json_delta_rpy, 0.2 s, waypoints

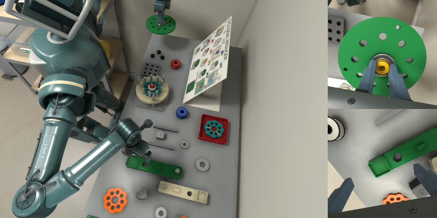R 262 -366 119, 0 0 -100, 84 -54 0, 110. L 416 333 205, 0 -1 -100, 33 94 -1, 23. Base. Camera 330 -622 883, 7 50 -86, 100 -8 3

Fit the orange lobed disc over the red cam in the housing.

{"right": {"position": {"x": -25.9, "y": -45.2, "z": -7.5}, "rotation": {"roll": -0.1, "pitch": 0.0, "yaw": -6.2}}, "left": {"position": {"x": 0.0, "y": -0.8, "z": 1.0}, "rotation": {"roll": 0.2, "pitch": -0.1, "yaw": 0.5}, "grip": 0.13}, "base": {"forward": 0.2, "left": 0.5, "turn_left": 0.0}}
